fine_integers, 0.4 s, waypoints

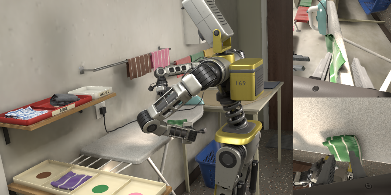R 449 -129 987, -27 27 -92, 17 -93 -32, 30. L 304 -61 879, 56 -79 -24, 0 29 -96, 44. Base. Camera -519 1482 1513, 55 -80 -24, -84 -54 -10
44876,-12875,98725,-27996,-3102,3490,2975,30351,-6077,87883,-4744,21053,-15624,4361,0,0,0

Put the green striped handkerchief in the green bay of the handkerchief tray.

44874,-12873,98728,-27995,-3102,3489,2975,31394,-7753,87888,-4706,21100,-15531,4861,-14,-12,-2
